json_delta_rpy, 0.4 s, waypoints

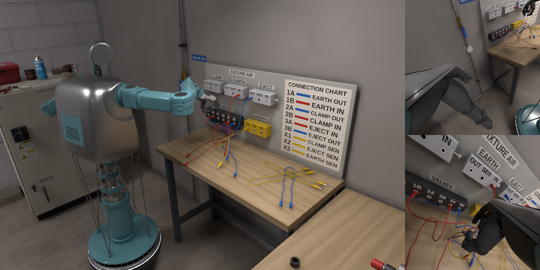R 432 -447 247, 14 1 -99, 77 -62 11, 12, tips 18 28 107, 18 66 108, 6 43 74. L 307 350 230, -17 -38 -91, -91 42 0, 96, tips 15 12 123, 21 -106 124, 4 -106 125. Base. Camera -813 -1308 790, 73 55 -41, 58 -81 -6

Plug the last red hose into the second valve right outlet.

{"right": {"position": {"x": -31.0, "y": -1.6, "z": -33.5}, "rotation": {"roll": -9.3, "pitch": 4.7, "yaw": 22.7}, "grip": 0.13, "thumb": {"thumb_x": -0.1, "thumb_y": 0.0, "thumb_z": 0.0}, "index": {"index_x": 0.0, "index_y": 0.0, "index_z": -0.1}, "middle": {"middle_x": 0.0, "middle_y": 0.0, "middle_z": 0.1}}}
